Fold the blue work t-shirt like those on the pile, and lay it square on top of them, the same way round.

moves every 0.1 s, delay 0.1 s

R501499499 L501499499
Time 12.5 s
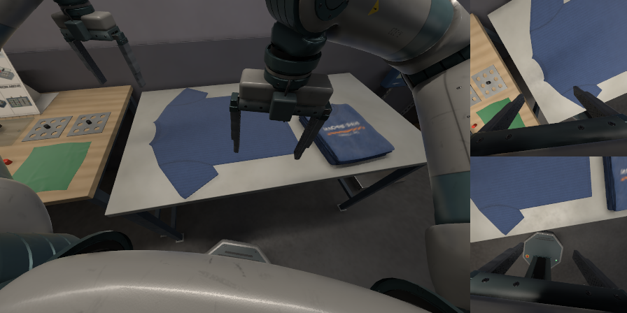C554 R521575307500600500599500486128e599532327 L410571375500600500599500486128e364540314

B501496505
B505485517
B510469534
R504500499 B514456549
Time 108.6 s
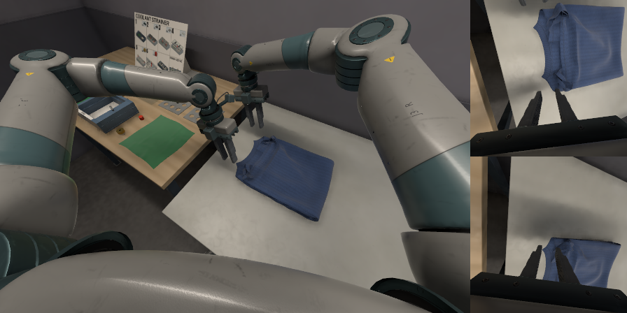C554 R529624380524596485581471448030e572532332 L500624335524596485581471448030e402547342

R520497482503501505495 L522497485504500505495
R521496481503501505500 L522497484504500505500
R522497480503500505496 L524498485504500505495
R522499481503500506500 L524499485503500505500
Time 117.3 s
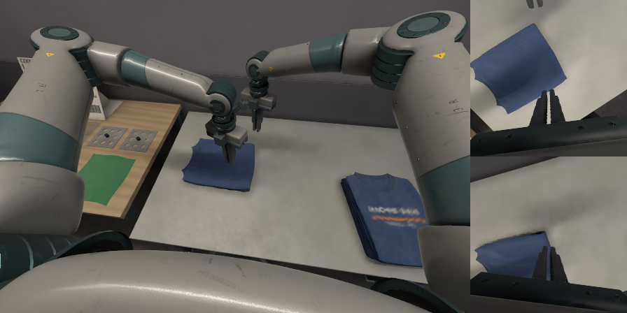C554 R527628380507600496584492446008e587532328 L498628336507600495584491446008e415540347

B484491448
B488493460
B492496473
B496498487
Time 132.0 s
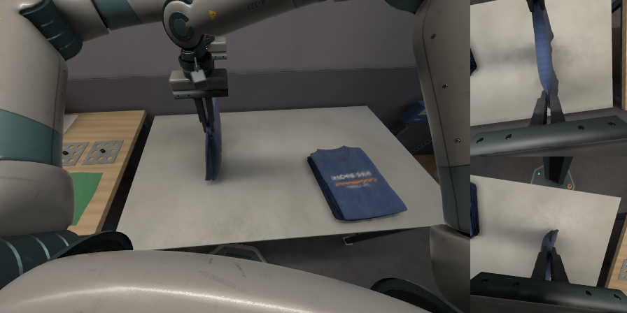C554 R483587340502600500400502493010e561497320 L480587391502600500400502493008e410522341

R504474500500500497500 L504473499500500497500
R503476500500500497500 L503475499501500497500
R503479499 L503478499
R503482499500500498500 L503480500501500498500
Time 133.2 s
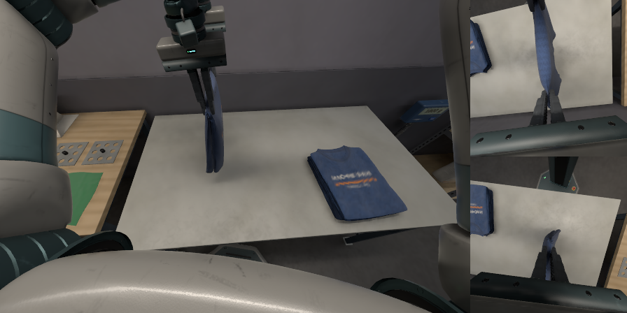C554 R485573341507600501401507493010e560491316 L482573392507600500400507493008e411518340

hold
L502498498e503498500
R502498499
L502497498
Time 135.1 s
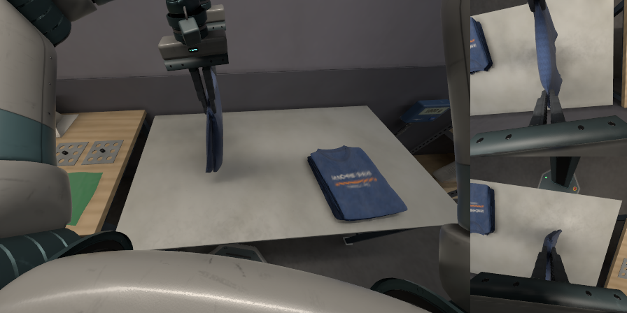C554 R486572342508600501401508490010e562492316 L482572393508600500401508490008e411517340

R515499508500492497500 L502498506501492498500
R517498510501491497500 L502498507501491498500
R518498511501490497500 L502497508501490497500
R520498512501489496500 L502497508501489496500
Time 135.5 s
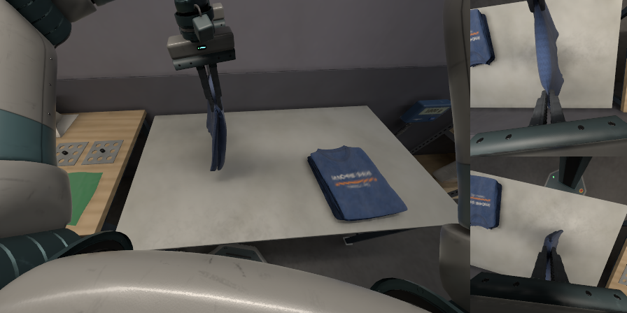C554 R491572345511599502403511480010e564493317 L483572395511599502402511481008e411517340

R521499513501488496500 L502497508501488496500
R523498516502487496500 L502497509502487496500
R524498517502487496500e511502501 L502497509502486496500
R526497519502486495500 L502497509502486496500
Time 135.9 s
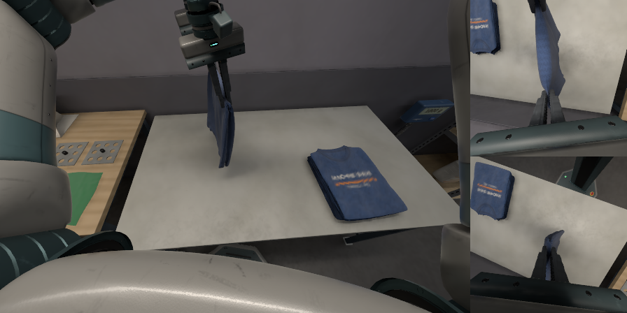C555 R498572351515599505407515467010e568494317 L483572399515599505407516467008e410518340

R527497519502486495500 L502498509502485496500e499499499
R527496521502485495500 L502498509503485496500
R528497522503484496500 L502497510503484495500
R528496524503483496500 L503496509503484495500
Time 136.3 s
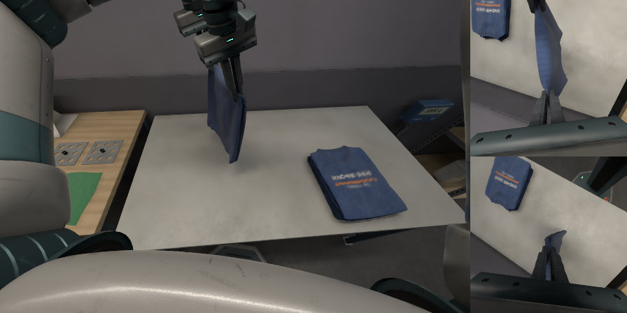C554 R507571358519598510415521452010e573494317 L483571402518598510415521452008e408517339

R528497525504483496500 L504497509503483495500
R528497527503483495500 L505497509503483496500
R529498528504484495500 L505497510504483496500
R530499532504484496500 L507497512504483496500
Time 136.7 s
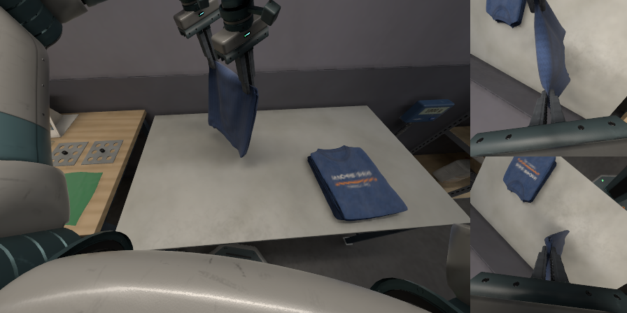C554 R516571367521596517428527437010e579496318 L484571406521596517427527437008e407517338

R530499535505483496500 L508497515504483496500e508497502
R530499538505483497500 L510498517504483497500e512496504
R529499539505483497500 L511498518505484497500e514496504
R528499540505484497500 L512499517505484497500
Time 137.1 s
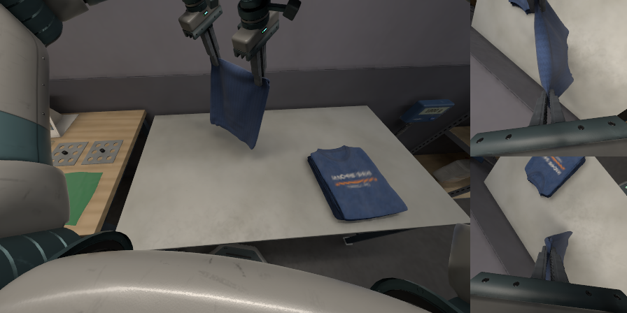C555 R526571380521594526443533425010e586499318 L487571412521594526443533425008e409516339

R527498540505484497500 L512499517505484497500
R527497540505484497500 L512498516505484497500
R527497540505485497500e514512503 L513497516505485498500
R525498538505485498500e513512503 L514497514505485498500
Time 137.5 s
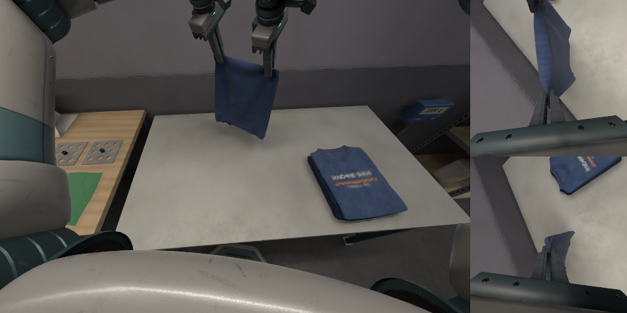C555 R535571394518592534459538417010e591503319 L490570418518592534459539418008e414515340

R523498537505486498500e511512503 L514498514505486499500
R521498534505486499495 L513498513505486499500
R518498533505487499500 L513498512504487499500
R518498531504488499500 L512498511504488499500
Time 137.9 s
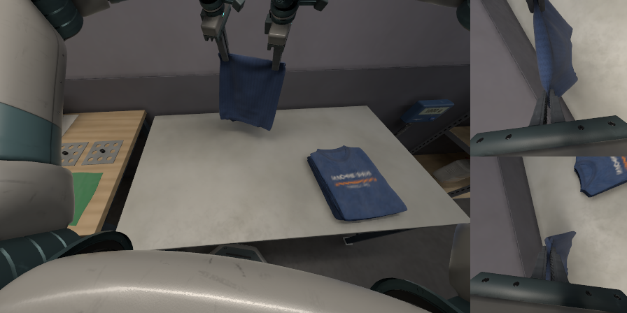C555 R543571407513590541474543414009e595507319 L495571423513590542474544414008e421514341

R517498529504489499500 L511498509504489499500
R516498526504490499500 L509498508504490499500
R513497523504491499500 L508498507503491499500
R510497519503492499500 L507498506503492499500
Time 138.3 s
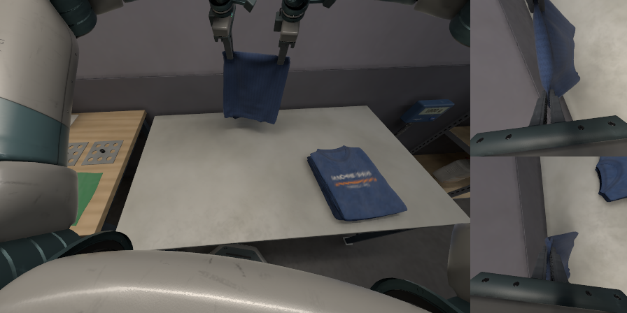C555 R548571418508588546485547413009e597511320 L498570427508588547485547413008e426513342

R508498516503493500500 L507498505503493500500
R506498513502495500500 L505498505502495500500
R504498510502496500500 L504498503502496500500
R502498505 L503499501
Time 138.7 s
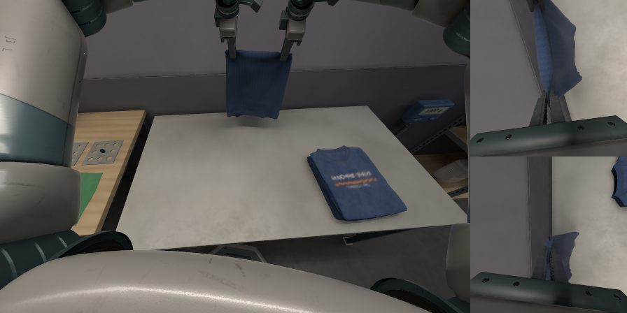C555 R551570424505587549492549413009e598514321 L501570430505587549492550414008e430513343

hold
R500499499
hold
hold
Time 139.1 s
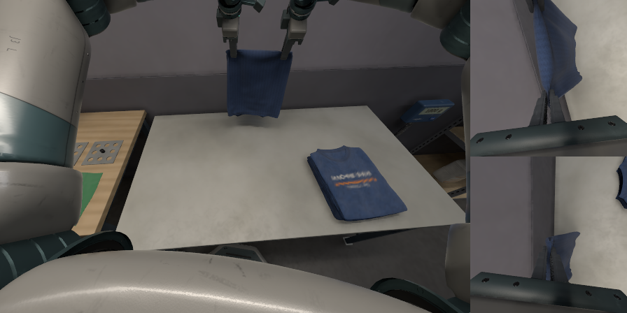C555 R551570425504587550493550414009e598514321 L501570430504586550493550414008e431513343

hold
hold
R499499498 L498499498
hold
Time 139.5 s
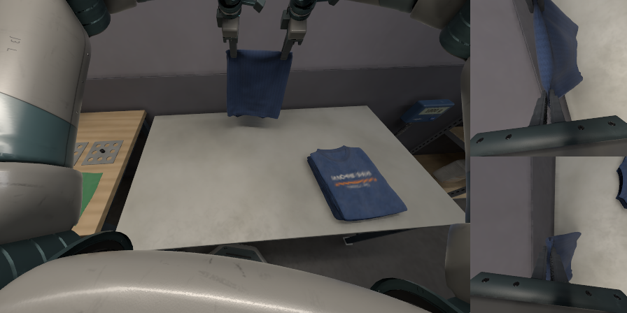C555 R551570425504587550493550414009e598514321 L501570430504586550493550414008e431513343

hold
R499498498
hold
L500498499
hold
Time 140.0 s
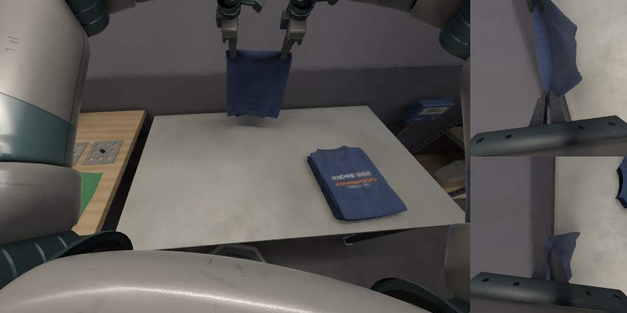C555 R551570425504587550493550414009e598514321 L501570430504586550493550414008e430513343

hold
B500498500
B498493501
B496486503
B495478504
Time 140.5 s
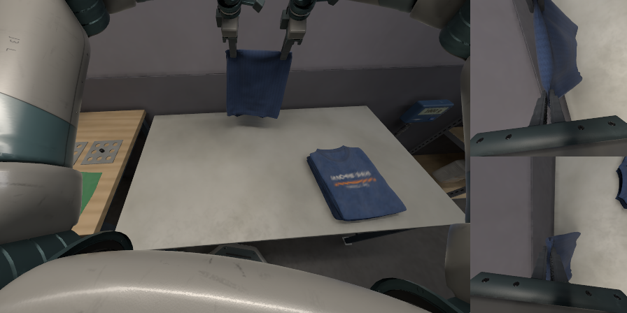C555 R551571425505587550494550413009e599514321 L501571430505586550493550414008e432513342

B493471505
B491464507
B490458508
B489452509
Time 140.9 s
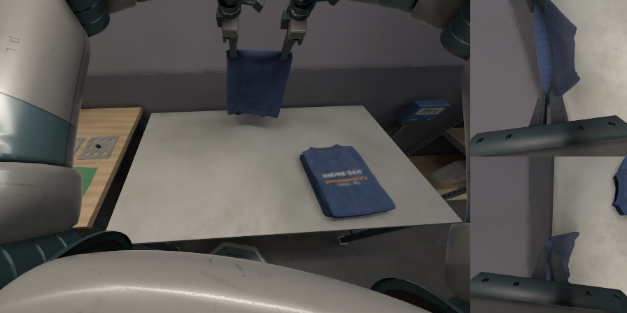C555 R551570425504587550493550414009e598514321 L501570430504586550493550414008e431513343

B487446510
B486441511
B485437512
B485434513
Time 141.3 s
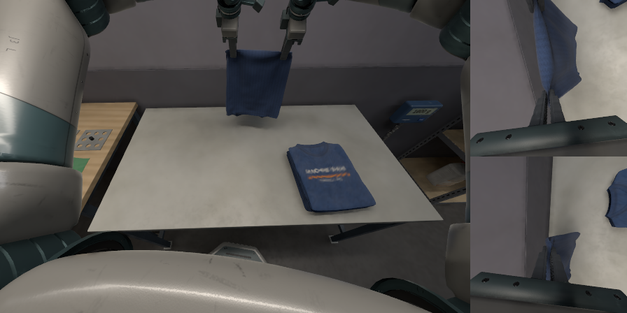C555 R551570425504587550493550414009e598514321 L501570430505586550493550414008e431513343

B484430513
B483428514
B483427514
B483426514
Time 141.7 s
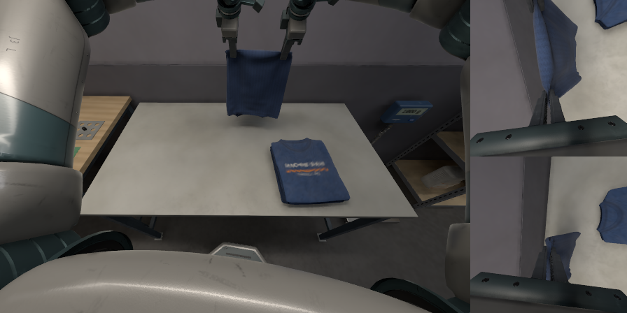C555 R551570425504587550493550414009e598514321 L501570430504586550493550414008e431513343

B483426514
B483426514
B483428513
B484430513
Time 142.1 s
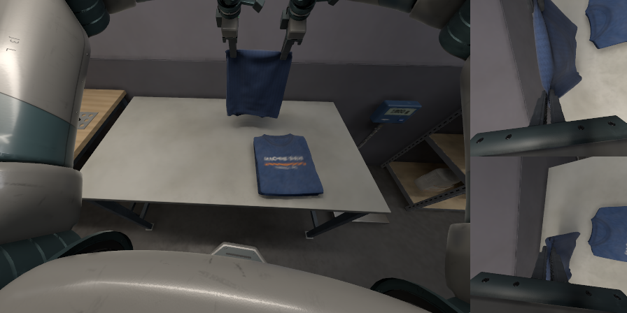C555 R551570425504587550493550414009e597514321 L501570430504586550493550414008e430513343

B485434513
B485438512
B486442511
B487447510
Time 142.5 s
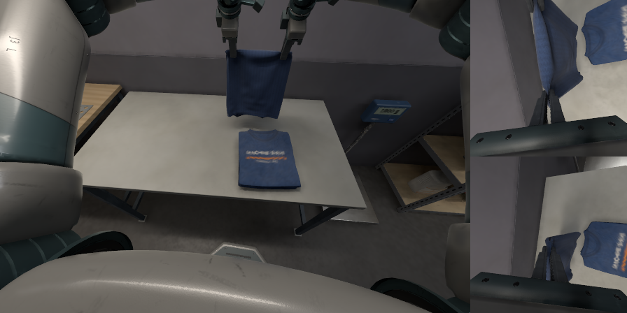C555 R551570425504587550493550414009e597514322 L501570430504586550493550414008e430513343

B489452509
B490458508
B492464507
B493472506
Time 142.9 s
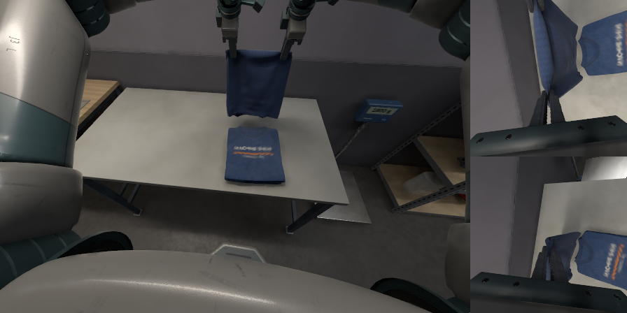C554 R551570425504587550493550414009e597514322 L501570430504586550493551414008e430513343

B495479504
B496486502
hold
hold
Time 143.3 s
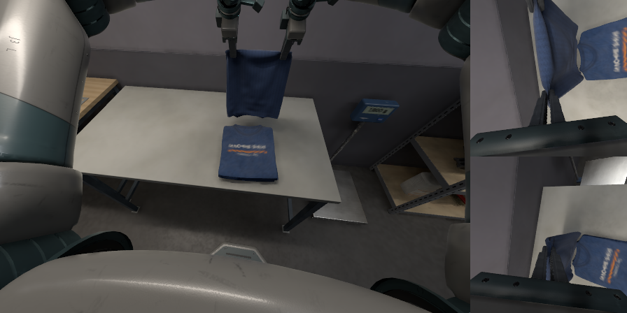C554 R551570425504587550493550414009e597514322 L501570430504586550493550414008e430513343

hold
hold
hold
hold
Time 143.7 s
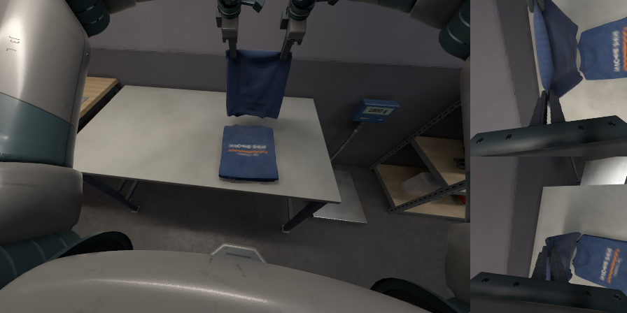C555 R551570425504587550493550414009e598514321 L501570430504586550493550414008e431513343

hold
R500499498
hold
hold
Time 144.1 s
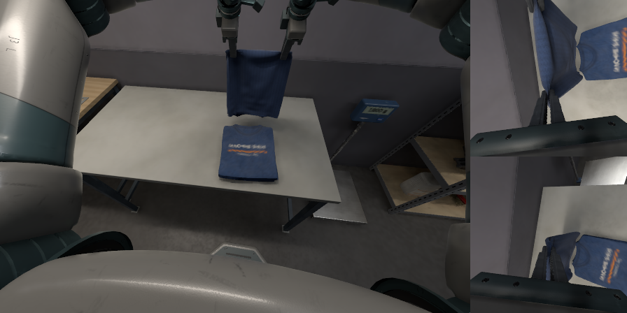C555 R551570425504587550493550414009e598514321 L501570430504586550493550414008e431513343

hold
L500499498
hold
hold
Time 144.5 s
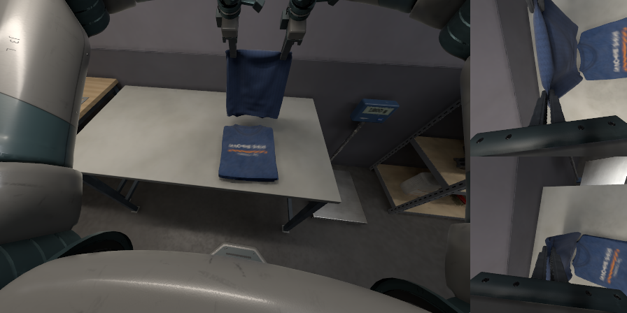C555 R551570425504587550493550414009e598514321 L501570430504586550493550414008e431513343

hold
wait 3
R499503502 L498503502
R497507505501499501500 L497508505
R496511508 L495512508500499500500
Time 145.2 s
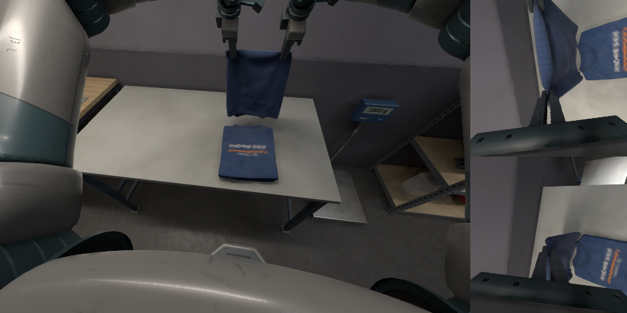C554 R551572426504587550493550414009e597515322 L500571431504586550493550414008e430514344

R495513510 L494513509
R495513510502499500500 L494513509501499500500
R495514509 L495513508
R495514508 L495514507
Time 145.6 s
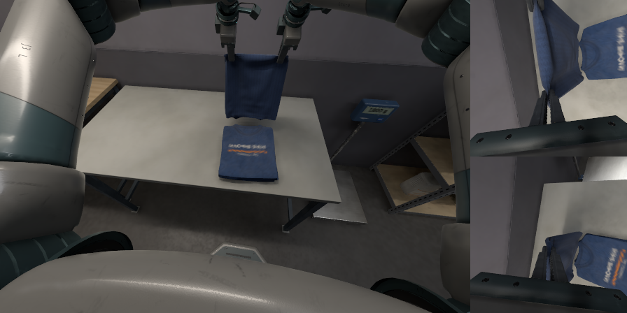C555 R549577430503586551494551414009e595519324 L499577434504586551494551414008e431517344

R495515507 L496515505501499500500
R497516505 L496516503
R498517502 L498516501
R499516498501499499500 L499516498
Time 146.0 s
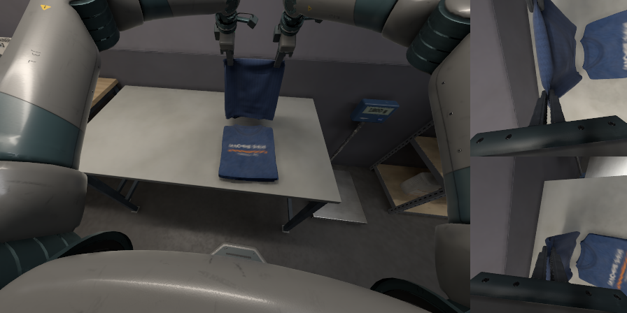C555 R548583432503586551494551414009e593522326 L497582436503586551494551414008e430521345

R499516495 L500516495e502508503
R500515492 L500515492
R500514489 L500513489501499500500
R500510485 L499510485
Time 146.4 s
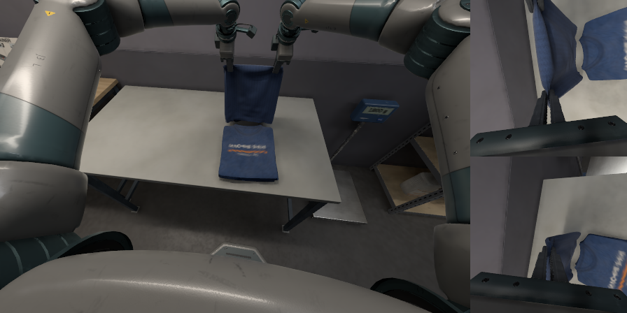C555 R547588431503585552495552415009e595524326 L497588435503586551495552414008e429522346

R499507480501500500500 L499507480501500500500
R499503476 L499503476501500500500
R499502473501499500500 L498502473501500500500
R499502472501499500500 L498501472501500500500
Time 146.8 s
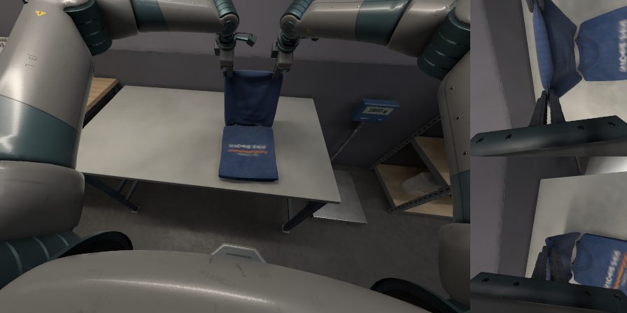C555 R547591424503585553495553415009e601523323 L497590428503585553495553415008e424521345

R500502472501500500500 L498503472501500500500e489495496
R500503472501500500500 L498503472501500500500
R499503472501500500500 L499504472501500500500
R498506471501500500500e512496493 L499506472502499500500
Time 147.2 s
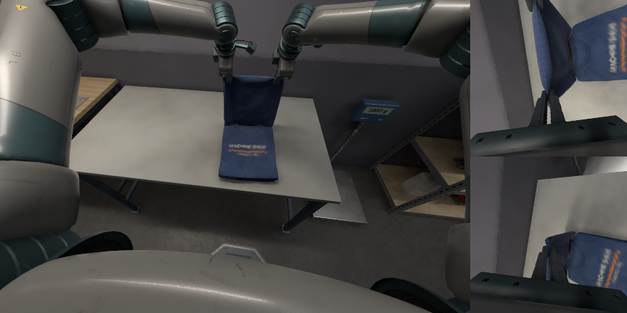C555 R547592415503584554495554416009e607521320 L496592419503584554494554416008e420519343

R498509471502500500500 L499510472
R498512471 L499513472502500499500
R499515472502500500500 L498515472502500499500
R499516472502500500500 L498516472502500500500
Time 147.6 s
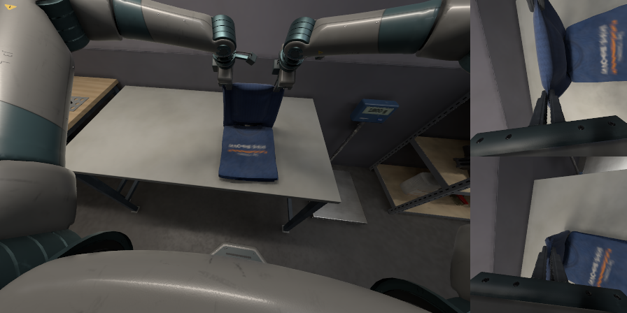C554 R546596405503583556495556418009e611520318 L496596410504583556495557418008e416520342

R499517472 L498517472502500500500
R499516472502499500500 L499517471502500500500e497505500
R499516472502499500500 L499517470
R498517471502500500500e506507499 L498516470502500500500
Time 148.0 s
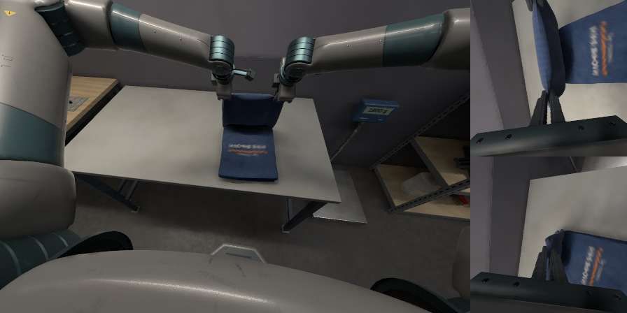C555 R546602396503581559495559419009e615522316 L496602400504581558495559419008e414521342

R497517471502500499500e504506500 L498516471502500500500
R497517471502500499500e503508501 L497516472502500500500
R497518472502500499500e504511501 L498517472502499500500
R498519472502500500500e504513501 L498518473502499500500
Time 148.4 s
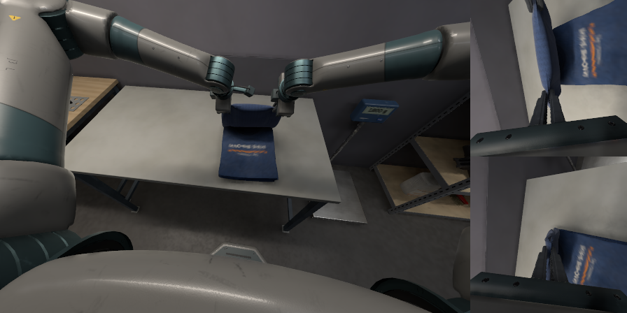C554 R545608387503579561495561421009e617525316 L495608391504580561495561421008e413524343

R499520472502500500500 L499519473
R498521473502500500500 L499520474502500500500
R498521475502500500500 L500521476502500500500
R498522476503500499500 L499523476503500500500
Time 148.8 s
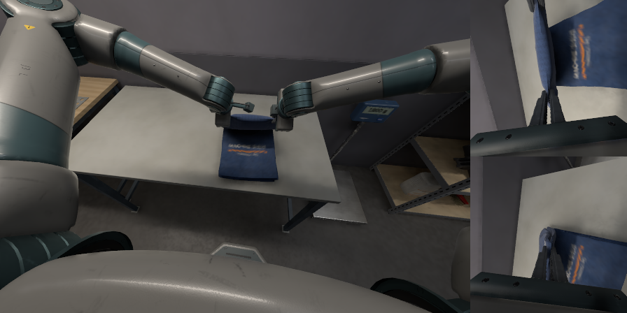C554 R544615378503578563495563422009e618530317 L494615382504578562495562422008e414528345

R499523476 L498523477
R499523476503500500500 L498523476503500500500
R499522477503500500500e500520504 L499522477
R499521477e499519504 L500522477503500500500
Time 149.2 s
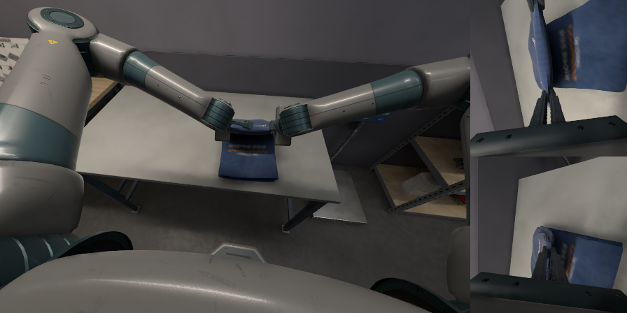C554 R544624370504576565495565424009e619538318 L494623374504576565495565424008e417536346

R499520477503500499500e497519505 L500521478
R499520478e497522504 L499522478503500499500
R499520478503500500500e498523503 L499521478
R498521479 L499521479503500499500
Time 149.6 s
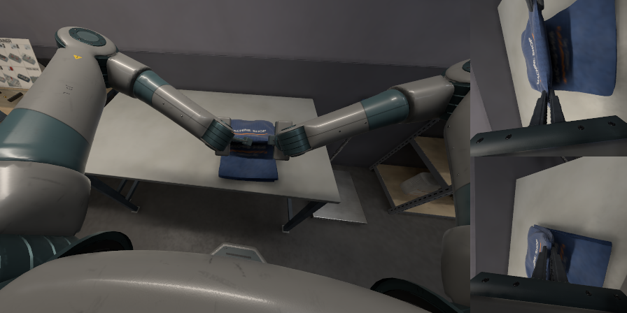C554 R544631363504574567495567426009e618544319 L494631367504574567495567426008e420543348

R498520480503500500500 L499520480503500500500
R499519482 L499519482e513522503
R499518483503500499500 L498518483503500500500
R499516485 L498517484
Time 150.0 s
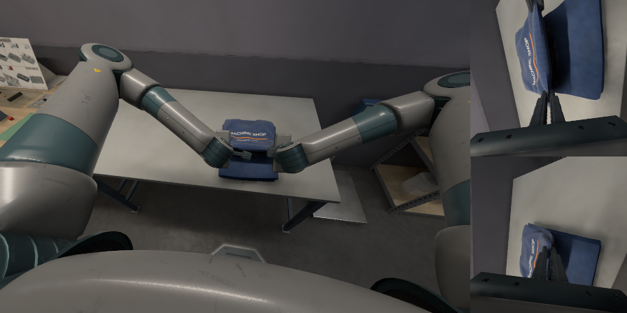C554 R544638357504572569495569428009e616552320 L494638361504572569495569428008e424551349

R499516485503499500500 L497517485503500500500
R499515486503499500500 L498516486
R499516486503500500500 L499515486503500500500
R499515487503500500500e493519502 L500514487e511519499
